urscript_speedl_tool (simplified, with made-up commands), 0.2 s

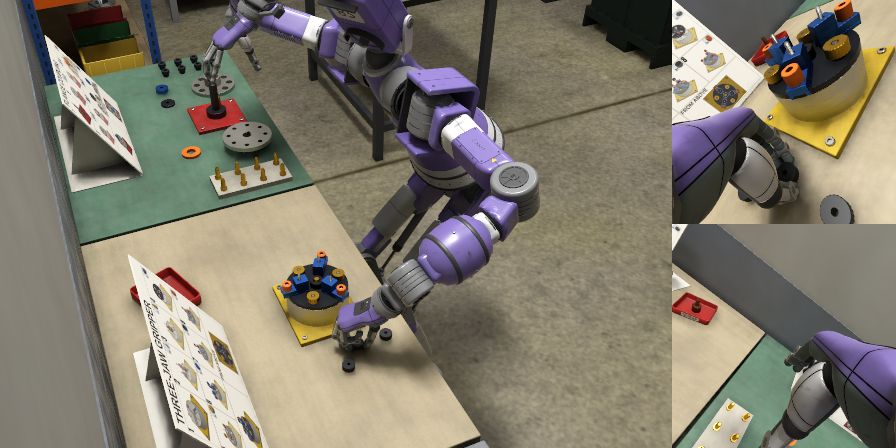R -266 879 1647, 0 100 0, -90 0 -43, 96, tips 15 -12 123, 21 106 124, 4 106 125, -13 107 122. L 18 1194 1057, 1 100 0, 99 -1 -13, 20, tips 15 -28 124, 24 -64 125, 6 -63 126, -10 -40 65. Base. Camera 1211, -1 64 77, 100 2 0

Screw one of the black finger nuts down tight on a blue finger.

right: speedl(in_tool([0.000, 0.000, 0.000, 0.00, 0.00, 0.00]), a=5)
right: rq_move(0)
right: set_thumb([0.000, 0.000, 0.000])
right: set_index([0.000, 0.000, 0.000])
right: set_middle([0.000, 0.000, 0.000])
right: set_ring([0.000, 0.000, 0.000])
left: speedl(in_tool([0.000, 0.000, -0.010, 0.00, 0.00, 0.00]), a=5)
left: rq_move(244)
left: set_thumb([0.000, -0.008, -0.004])
left: set_index([0.000, 0.007, -0.001])
left: set_middle([0.000, 0.005, -0.001])
left: set_ring([0.000, 0.000, -0.007])
set_base([0.000, 0.000, 0.00])
